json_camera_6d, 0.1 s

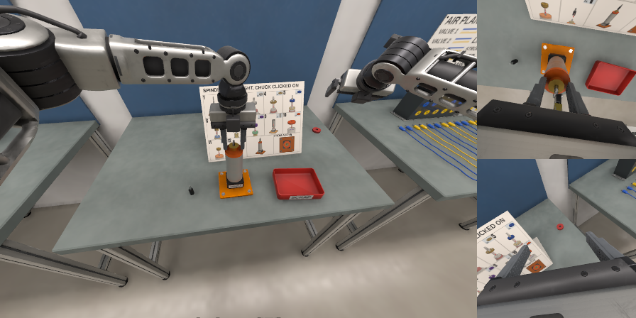R 349 -202 504, 22 -8 97, 96 22 -20, 110. L -14 -42 471, 0 70 72, 100 -3 3, 40. Base. Head 0 46. Camera 508, 0 -70 -72
{"right": {"position": [0.349, -0.202, 0.504], "rotation": [0.193, -0.973, -0.125, 0.955, 0.215, -0.203], "gripper": 0.110}, "left": {"position": [-0.014, -0.042, 0.471], "rotation": [-0.040, -0.716, 0.697, 0.999, -0.029, 0.027], "gripper": 0.040}, "base": [0.000, 0.000, 0.000], "head": [-0.001, 0.802]}

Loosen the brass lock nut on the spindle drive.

{"right": {"position": [0.349, -0.202, 0.504], "rotation": [0.193, -0.973, -0.125, 0.955, 0.215, -0.203], "gripper": 0.110}, "left": {"position": [-0.014, -0.043, 0.472], "rotation": [0.414, -0.652, 0.635, 0.910, 0.297, -0.289], "gripper": 0.040}, "base": [0.000, 0.000, 0.000], "head": [-0.002, 0.801]}
